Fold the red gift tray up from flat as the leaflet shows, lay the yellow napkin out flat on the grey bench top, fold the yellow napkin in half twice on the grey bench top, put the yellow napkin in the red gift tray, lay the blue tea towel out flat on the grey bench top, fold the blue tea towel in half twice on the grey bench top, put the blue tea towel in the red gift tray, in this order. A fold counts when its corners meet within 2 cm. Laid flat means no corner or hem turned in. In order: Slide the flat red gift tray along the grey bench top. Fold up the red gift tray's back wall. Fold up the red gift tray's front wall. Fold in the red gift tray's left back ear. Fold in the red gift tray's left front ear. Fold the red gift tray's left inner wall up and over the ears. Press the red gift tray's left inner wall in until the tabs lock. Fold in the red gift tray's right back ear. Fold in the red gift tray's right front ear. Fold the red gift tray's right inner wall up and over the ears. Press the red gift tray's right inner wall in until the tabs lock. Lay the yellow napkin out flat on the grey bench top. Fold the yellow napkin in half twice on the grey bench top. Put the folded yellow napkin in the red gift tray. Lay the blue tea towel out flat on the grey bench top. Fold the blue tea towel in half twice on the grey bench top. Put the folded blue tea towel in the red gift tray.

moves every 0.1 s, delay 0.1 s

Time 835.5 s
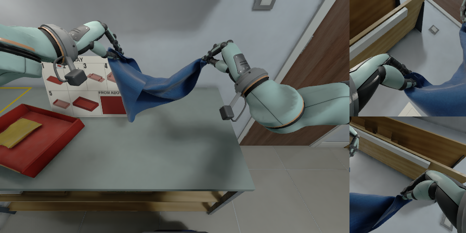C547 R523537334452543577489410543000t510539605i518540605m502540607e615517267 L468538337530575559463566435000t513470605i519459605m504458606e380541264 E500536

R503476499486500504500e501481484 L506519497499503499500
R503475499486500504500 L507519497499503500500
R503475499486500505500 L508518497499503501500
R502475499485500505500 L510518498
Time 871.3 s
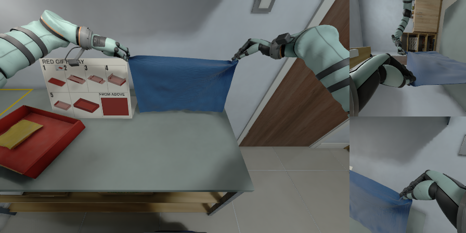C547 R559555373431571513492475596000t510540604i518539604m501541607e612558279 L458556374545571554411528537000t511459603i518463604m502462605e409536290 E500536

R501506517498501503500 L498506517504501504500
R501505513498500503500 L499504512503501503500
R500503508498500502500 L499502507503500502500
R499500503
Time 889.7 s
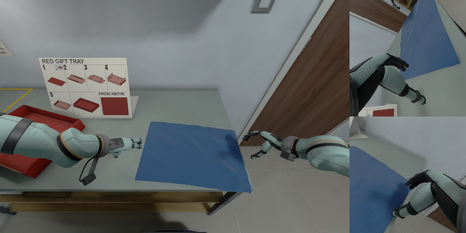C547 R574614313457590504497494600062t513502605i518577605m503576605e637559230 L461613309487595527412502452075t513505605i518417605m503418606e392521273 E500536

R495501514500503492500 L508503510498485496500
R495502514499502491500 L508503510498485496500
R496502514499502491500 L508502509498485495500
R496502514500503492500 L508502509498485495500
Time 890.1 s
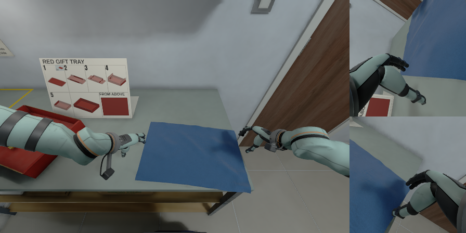C547 R572616320469595504500495600062t513502605i518577605m503576605e634567238 L465615313488597520426505433075t513505605i518417605m503418606e395526279 E500536

R495503514500503492500 L507502509498484496500
R495503514500502492500 L508502508498484496500
R495503513500502492500 L508502509498485495500e514506512
R495503513500503491500 L508503509498485495500
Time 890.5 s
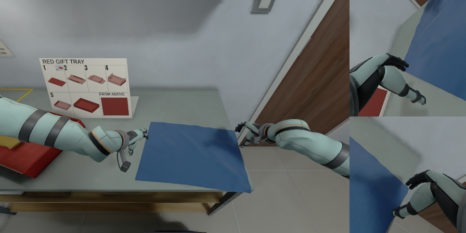C547 R571618327481598504503496600062t513502605i518577605m503576605e630573246 L469617318490599514445506417075t513505605i518417605m503418606e400530284 E500536

R495504512500503491500 L508502509498485496500
R495505511499502492500 L508502509498485496500
R496506511499502492500 L508503508498485496500
R496508510500502493500 L507505508498485496500
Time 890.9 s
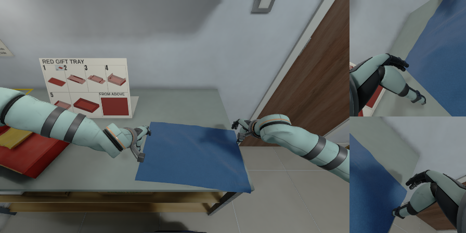C547 R569621333495600503507497600062t513502605i518577605m503576605e624579257 L473619323495600507469505405075t513505605i518417605m503418606e407533289 E500536

R497510508500501495500 L506508507498487496500e515508510
R498513506 L505512506499489497500
R499513503 L504515504499493498500
R500511500 L502517501500497499500
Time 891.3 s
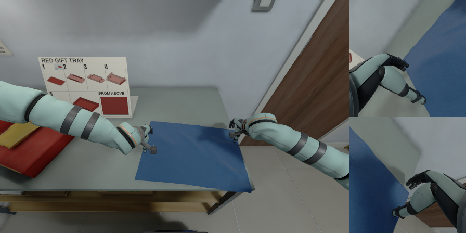C547 R569625336501600503508497600062t513502605i518577605m503576605e621581259 L476622325499600504487504401075t513505605i518417605m503418606e412535292 E500536

R500508498 L500514498
L499506498
L499501499
hold
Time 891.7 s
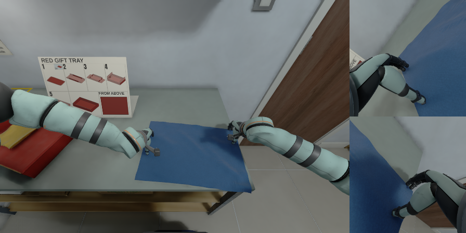C547 R569629336501600503508497600062t513502605i518577605m503576605e620583258 L476628326499600504489504401075t513505605i518417605m503418606e413540293 E500536

hold
R499502499 L500503499
R498505499 L500507499
R499503499 L500505499
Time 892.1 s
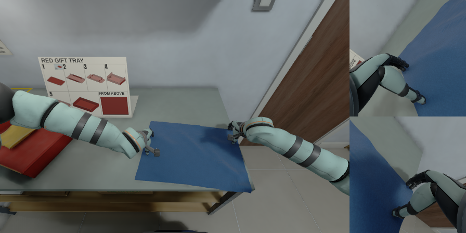C547 R569631336501600503508497600062t513502605i518577605m503576605e620584258 L476630326499600504489504401075t513505605i518417605m503418606e413542294 E500536

hold
hold
hold
R499500499 Lt500500499
L499500500
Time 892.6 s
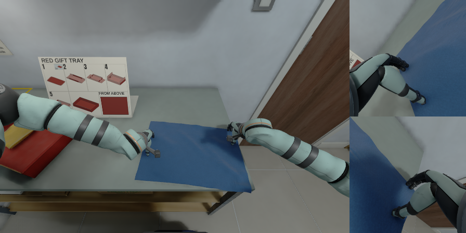C547 R569631336501600503508497600062t513502605i518577605m503576605e620584258 L476631326499600504489504401075t513505605i518417605m503418606e414543294 E500536

R500499499 Lt500499499
hold
Rt500500499 L500499499
hold
Lt500499501
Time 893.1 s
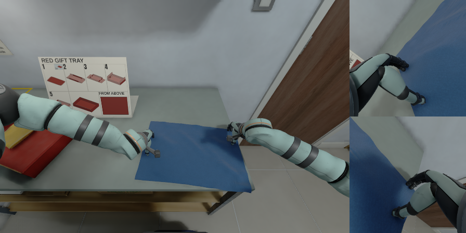C547 R569631336501600503508497600062t513502604i518577605m503576605e620585258 L476631326499600504489504401075t513505604i518417605m503418606e414543294 E500536

hold
hold
hold
R499499500t500500501
R498499501 L498500499
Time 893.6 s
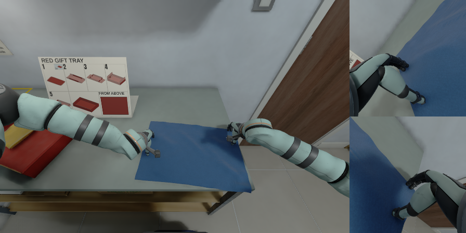C547 R569631337501600503508497600062t513502604i518577605m503576605e620585258 L476631326499600504489503401075t512504605i518417605m503418606e414543294 E500536

R496499502 L496500499
R494500503 L495500499500499500500
R493500505501499500500t501502500 L494500499
R493500505 L493500500500499500500
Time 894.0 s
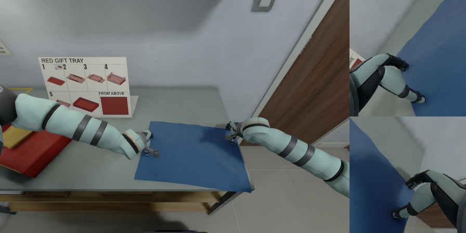C547 R567631338501600503507497600064t511500604i518577605m503576605e618585260 L475631326499600503490503401075t513504605i518417605m503418606e412543294 E500536

R493499505501499500500 L493500500501499500500
R493499506t502504501 L493500499501499500500
R493500506500499500500 L493500499500499500500
R493500505500499500500t502503501 L492500499500499500500t498499500
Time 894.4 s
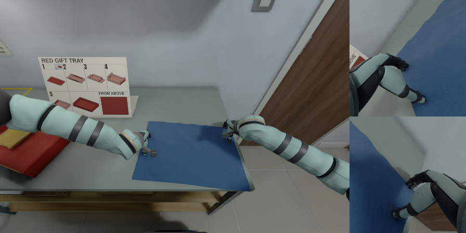C547 R564631341501600503506497600063t512501604i518577605m503576605e615586263 L472631326499600503492503400075t514504605i518417605m503418606e410542293 E500536

R493500505501499500500t503504500 L493500499501499500500
R493499505501499500500t503504500 L493500499501499500500
R493500506501499500500 L493500499500499500500
R493500506501499500500 L493500499500499500500t498499500
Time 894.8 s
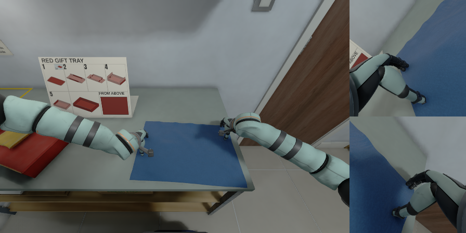C547 R562631343501600503504497600061t513503605i518577605m503576605e614587265 L469631326499600504493503400075t514504604i518417605m503418606e408543292 E500536

R493500505500499500500 L493500499501499500500
R493499505500499500500 L493500499501499500500t498500500
R493499505501499500500 L493500499500499500500t497500500
R494499505501499500500 L494500499500499500500
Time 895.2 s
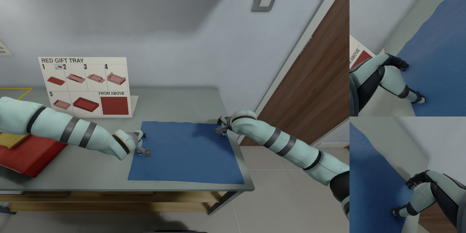C547 R558631346501600503502497600061t513503604i518577605m503576605e611587268 L466631326499600503495503400075t513505604i518417605m503418606e406542290 E500536

R496500503t501501500 L496500499
R498500501
Lt499498500
L499500499
Rt501501501
R499498499 L499498499
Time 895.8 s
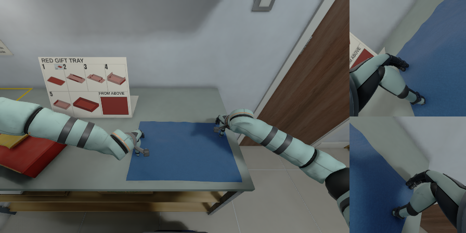C547 R557631347501600503502497600062t513503604i518577605m503576605e610588269 L465631326499600503496503400075t512505604i518417605m503418606e405542290 E500536

R499492499 L499492499
R499485497501498500500 L500485500t500499501
R495481490500493500500t499499500 L501482503500505500500t501500500
R490480484499488499500t499499499 L502482506499511500500
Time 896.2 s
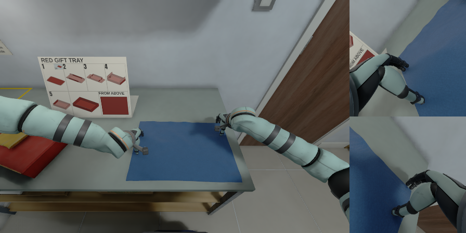C547 R556626345501600503497497600061t514503605i518577605m503576605e611585268 L466626326499600503493503400074t511504605i518417605m503418606e404539288 E500536

R487481482499486499500 L502481508499513500500t501501500
R486482481499486500500 L502481508499513500500t501501500
R486481481498486500500 L501481509498512500500e499482495
R487482482498486500500 L501482508498512500500
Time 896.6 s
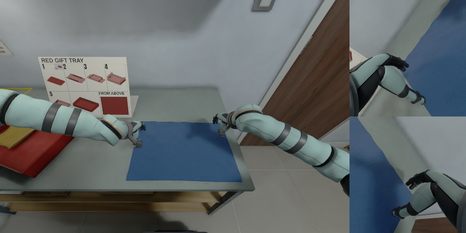C547 R551619337501600502476498597062t513503604i518577605m503576605e615581268 L466618330499600501474501404075t512504605i518417605m503418606e402531285 E500536

R490485485499489500500 L501485506499510500500
R492488489499492500500 L501490504499507500500
R496493494 L501494502
L500497500500501499500
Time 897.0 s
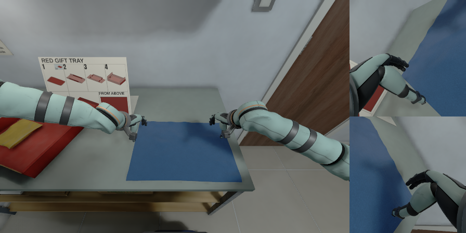C547 R547614333501600501464499593062t513502604i518577605m503576605e616578268 L467614333499600500463499407075t513504605i518417605m503418606e402528284 E500536

hold
hold
R500498499500499500500 B500500499
B499502492
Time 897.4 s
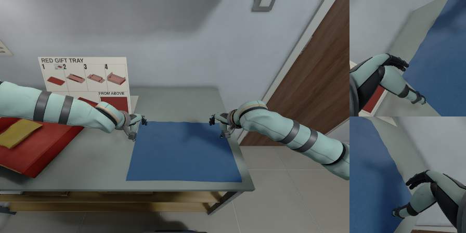C547 R547614333501600501464500593062t513502604i518577605m503576605e616578268 L467614333500600500463500407075t513504605i518417605m503418606e402527284 E500536

R500499499500500500500 B496505478
B494509463
B493512450
B491514440
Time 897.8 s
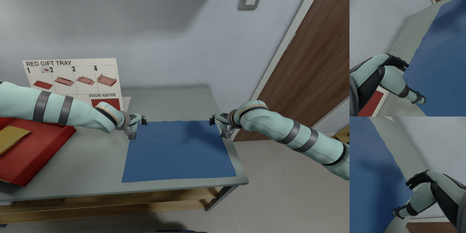C547 R547614333501600501463500593062t513502604i518577605m503576605e616578268 L467614332500600500463500407075t513504605i518417605m503418606e401527284 E500536

R499498499 B490516433
B490516431
B490516432
L500499499 B490515437
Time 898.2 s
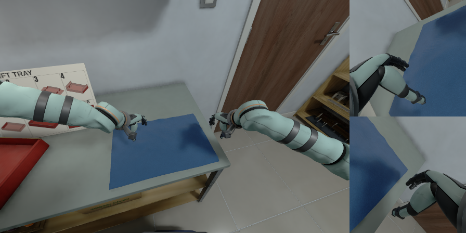C547 R547614333501600501463500593062t513502604i518577605m503576605e616578268 L467614333500600500463500407075t513504605i518417605m503418606e401527284 E500536

B491513445
B493510456
B496507470
B498503487
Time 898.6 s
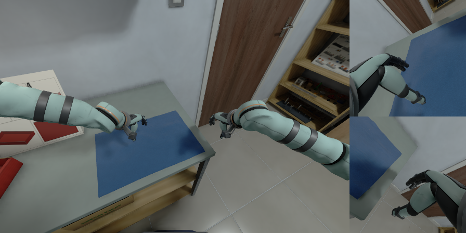C547 R547614333501600501463500593062t513502604i518577605m503576605e616578270 L467614333500600500463500407075t513504605i518417605m503418606e401528284 E500536

hold
hold
hold
hold
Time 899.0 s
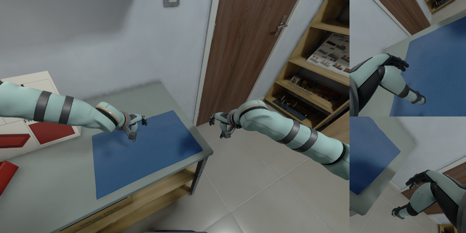C547 R547614333501600501463500593062t513502604i518577605m503576605e616578268 L467614332500600499463500407075t513504605i518417605m503418606e402527284 E500536

E504500
E517500
E531500
E533500
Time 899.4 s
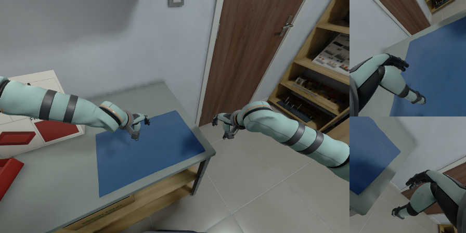C547 R551614331501600501467500594062t513502604i518577605m503576605e618578264 L471614334500600500460500409075t513504605i518417605m503418606e404527288 E502536

hold
hold
hold
hold
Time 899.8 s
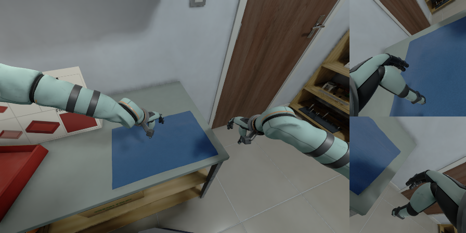C547 R561614326501600501476500597062t513502604i518577605m503576605e621578252 L482614336500600500451500413075t513504605i518417605m503418606e410528297 E508536

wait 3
Le498507501
Le489520499
Le484530498
Le484533497
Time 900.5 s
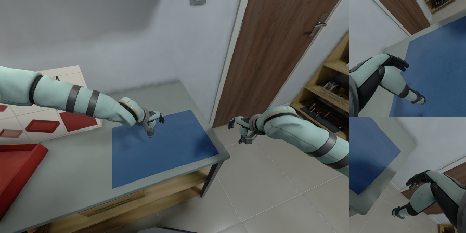C547 R561614326501600501476500597062t513502604i518577605m503576605e621578252 L482614336500600500451500413075t513504605i518417605m503418606e406535296 E508536

L499501498e485538496
Le488536495
Le491536495
Le493539494
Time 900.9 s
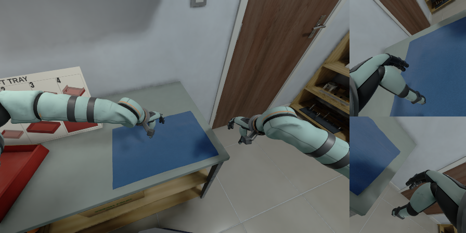C547 R561614326501600501476500597062t513502604i518577605m503576605e621578252 L482614336500600499451499413075t513504605i518417605m503418606e401546295 E508536

Le495540493
Rt500503500i500498500m500498500 Lt500499500i500502500m500501500e498540492
R496499498500497500500t500506500i500492500m500493500 L499500501501501500500t500493500i500508500m500507500e500528494
R491499496500494500500t500506500i500489500m500490500 L499500503501503500500t500489500i500512500m500511500
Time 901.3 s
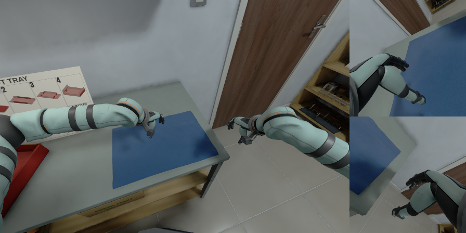C547 R561614326501600501476500597060t513504604i518576605m503576605e621578252 L482614336500600499451499413073t513504605i518418605m503418606e398565291 E508536

R486500494500490500500t500506500i500495500m500495500 L499501504500505500500t500489500i500512500m500511500
R481500493500486500500t500505500i500496500m500495500 L498501507500506500500t500490500i500510500m500511500
R479500493500485500500t500502500m500499500 L497501508500507500500t500497500i500505500m500505500
R479501492500485500500t500512499i500491499m500495499 L497501508500507500500t500497500i500504500m500504500
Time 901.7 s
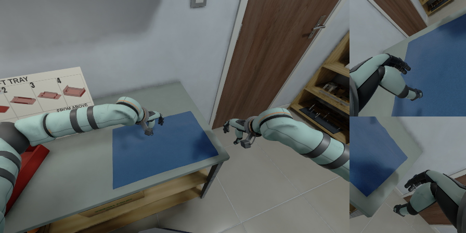C547 R554615324502600501459500591045t513510604i518567605m503568605e619579254 L481616339500600499444499417047t513491605i518432605m503431606e398565291 E508536

R479501491500484500500t500502500i500499500m500499500 L497501508501507500500t500498500
R478500492500484501500t500511499i500493499m500495499 L498501507501507500500t500497500
R478500492500485501500t500497500i500503500m500501500 L498501507500507500500t500496499i499504499m500503499
R478501491500485500500i500503500 L498501508500507499500t500500499i499500500m500501500
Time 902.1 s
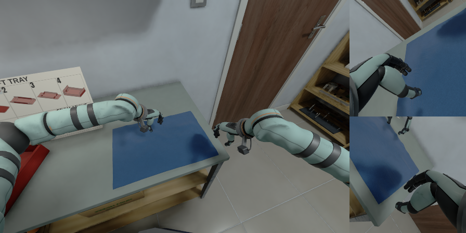C547 R545616320501600501439500579033t513518604i518562605m503564605e616581257 L480617343499600500435499424042t513489605i518434605m503434606e398565291 E508536

R478501490500484500500 L497500508500507500500t500499500i500499500
R478501491500484501500 L497500508500507500500m500499500
R479500492500484501500 L498501507500508500500
R480500492500485500500 L498501507501507500500
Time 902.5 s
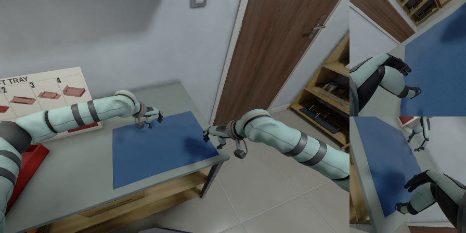C547 R537617317501600501423500564040t513514604i518566605m503566605e613582260 L479618346500600499428499430041t513488604i518434605m503434605e399565291 E508536

R480500491500485500500 L497500508501507500500
R479500491500484500500 L496501508500507500500
R479500492500484500500 L497501508500507500500
R479500492500485501500 L497502508500507500500
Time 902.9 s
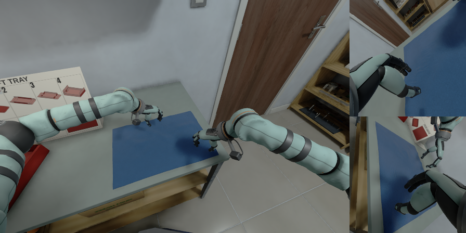C547 R528618314501600502410500544040t513513604i518566605m503566605e609583264 L477619350500600500421499439041t513487605i518434605m503434605e400566292 E508536

R479500492500485501500 L497502507500507500500
R478500492500485500500 L498502507500507500500
R478500492500484500500 L498501508501507500500
R478500492500484500500e480505512 L497500508501507500500
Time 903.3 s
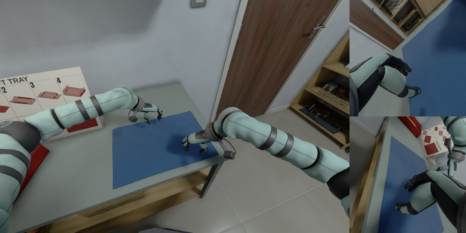C547 R517619311500600502402500519040t513513604i518566605m503566605e600584271 L476621354500600499414500450041t513487605i518434605m503434605e403568293 E508536

R479500492500485500500 L497501507500507500500
R480500491500485500500 L498502507500507500500
R480500491500485500500 L498502507501507500500
R480501491500485500500 L498503506501507500500
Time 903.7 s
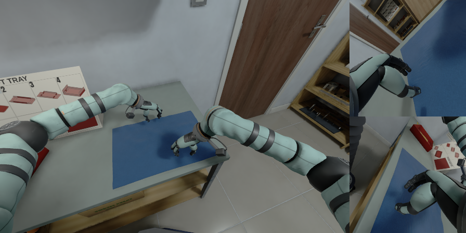C547 R509619308500600501400500498040t513513604i518566605m503566605e594585274 L475621357500600500409500458041t513487605i518434605m503434605e405569294 E508536

R480501492500485501500 L498505505500506500500
R480503493500485501500 L499506504500505500500
R482510493500488500500 L499508503500503501500
R485516494501492500500 L499510502
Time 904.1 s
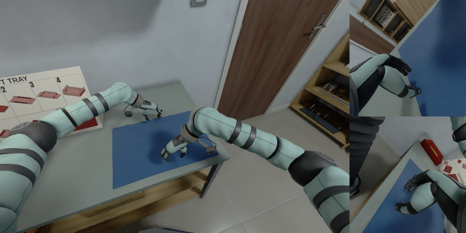C547 R499620305499600501403499475040t513513604i518566605m503566605e584585278 L474624360500600500406500467041t513487605i518434605m503434605e409572296 E508536

R489519495501496500500 L499510501
R494519496 L500508499501500500500
R498512497 L501505498
hold
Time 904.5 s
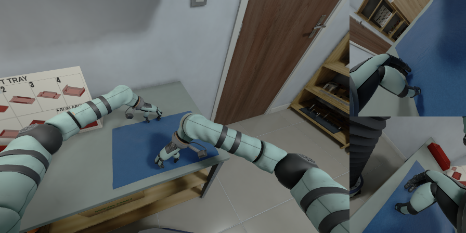C547 R494629303499600501406500467040t513513604i518566605m503566605e578589278 L473629361500600500405500468041t513487605i518434605m503434605e411574296 E508536

L501498499500500500500
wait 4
L501498499
R502498499
hold
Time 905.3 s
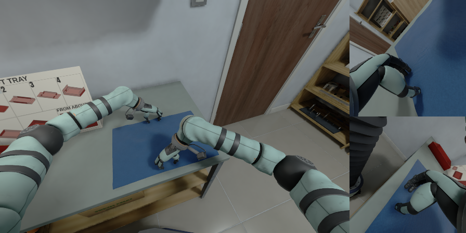C547 R494630303499600501406500467040t513513604i518566605m503566605e578590277 L474630361500600500405500468041t513487605i518434605m503434605e411575296 E508536

R501499499 L501498498
hold
R500500499 L501499499
R499503499 L502503498
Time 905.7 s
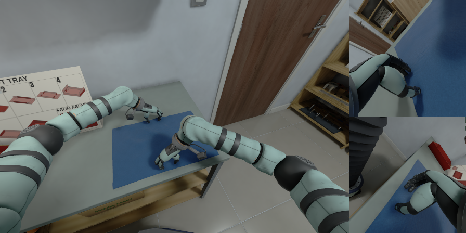C547 R494630303499600501406500467040t513513604i518566605m503566605e578590277 L474630361500600500405500468041t513487605i518434605m503434605e411575296 E508536

R499504499 L502504498
R500502499 L502502498
hold
Rt499500501m500500501 L501500499
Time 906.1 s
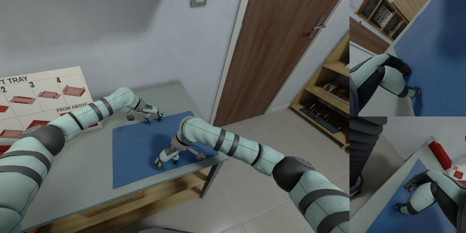C547 R494632303499600501406500467040t513513604i518566605m503566605e578591277 L474631361500600500405500468041t513488605i518434605m503434605e412576296 E508536

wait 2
L500501499
R501502500m500501500
Rt499499500
L501502499
R501501499 Lt501499500
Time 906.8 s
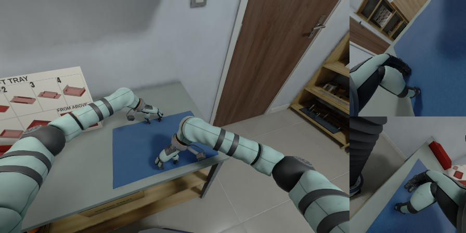C547 R494631303500600501406500467040t513513605i518566605m503565605e577591278 L474631361500600500405500468041t512488605i518434605m504434605e412576296 E508536

hold
hold
R501502500 Lt501498500m500499501
Rm500502501
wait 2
Rt500504500i500496500m500496500 Lt501495500i500504500m500504500
Rt500505500i500495500m500495500 Li500505500m500505500
R501501500500499499500m500495500 Lt500495500
Rt500505500i500496500m500495500 Lt500495500i500505500m500505500
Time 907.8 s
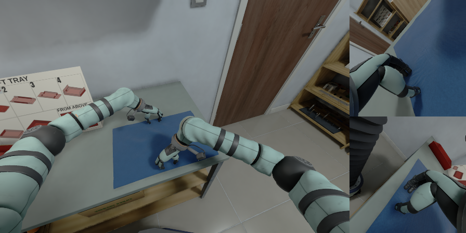C547 R494631303500600502406501467034t513515605i518562605m503562605e577591278 L474631362500600500405500468036t512486605i518438605m504438605e412576296 E508536

R500502499500500500500t500505500i500496500m500495500 L500501499i500505500m500505500
Rt500505500i500496500m500495500 Lt500495500m500505500
Rt500506499i500496500m500495500 L501502499t500494500i500505500m500505500
Rt500507499i500496500m500495500 Li500505500m500505500
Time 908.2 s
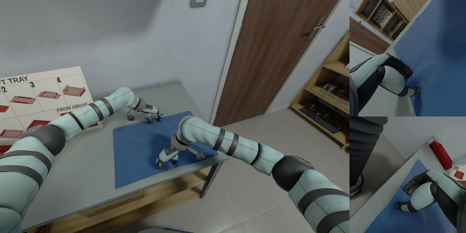C547 R494631303500600502406501467027t512517605i518557605m503556605e577590278 L474631361500600500405500468028t512484605i518443605m504444605e412576296 E508536

Ri500496500m500495500 Lt500494500i500505500m500505500
Rt500505500i500496500m500495500 Lt501493500i500505500m500505500
Rt500504500i500496500m500495500 Lt501493499i500505500m500505500
Rt500504500i500496500m500495500 Lt501492499i500505500m500505500
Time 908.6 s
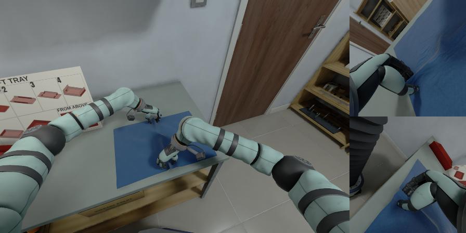C547 R494632303500600502406501467017t512522604i518552605m503551605e577591278 L474631361499600500405499468019t512480605i518449605m504450605e412576296 E508536

Rt500505500i500496500m500495500 Lt500493499i500505500m500505500
Rt500505500i500496500m500495500 Lt500494500i500506500m500505500
Rt500505500i500496500m500495500 Li500506500m500505500
Rt500506500i500496500m500495500 Lt500496500i500506499m500505500
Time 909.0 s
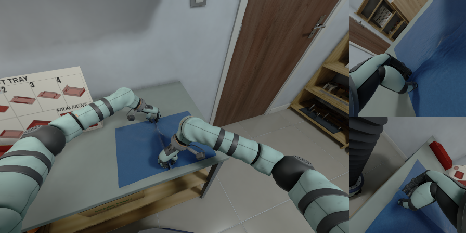C547 R494631303500600502406501467008t512526605i518547605m503545605e577590278 L474631361500600500405500468006t512474605i518455606m504455605e412576296 E508536

Rt500506500i500496501m500495500 Lt500495500i500506499m500505500
Rt500506500i500496501m500495500 Lt500494500i500505499m500505500
Rt501507500i500495500m500495500 Lt500494500m500504500
Rt501505499i500495498m500498499 Lt501494498i499503499m500502499
